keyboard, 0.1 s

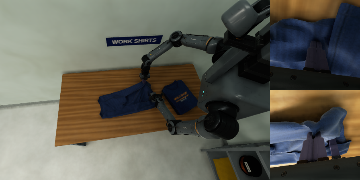R 183 1139 659, 5 98 -20, 97 0 25, 4. L 270 1254 542, -11 90 41, 23 43 -87, 0. Base. Camera 1271, 7 89 44, 100 -8 0

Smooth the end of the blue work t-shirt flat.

R> d4 r1 w2 x1 L> z5
